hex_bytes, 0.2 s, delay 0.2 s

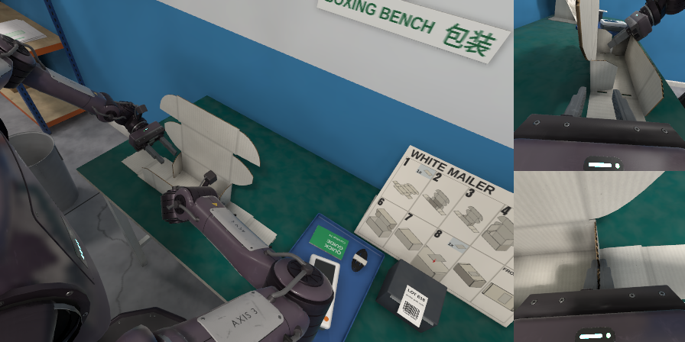R -50 689 486, 41 72 56, 81 0 -58, 2. L -240 681 666, 75 36 -55, -58 -5 -81, 44. Base. Camera 732, 7 74 67, 100 -9 0

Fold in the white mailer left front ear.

800800800800800800FCD8068017F980080080098A800800800
